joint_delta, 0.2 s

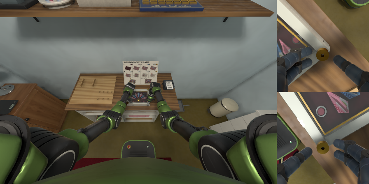R joints -8 24 56 22 -109 36, 560 -121 879, 5 -1 -100, 89 -45 5, 38, tips 0 -28 145, 12 27 147, -12 27 147. L joints -17 25 54 -21 -110 -34, 563 119 879, 4 -2 -100, -65 76 -4, 37, tips 0 27 145, 12 -27 147, -12 -27 147. Torso joints 794. Base. Head 0 57. Camera 129 -1 1786, 53 0 -85, 0 -100 0

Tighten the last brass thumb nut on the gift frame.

R461502503298451165501t500500500i500500500m500500500 L540509489706454832501t500500500i500500500m500500500 B500500500
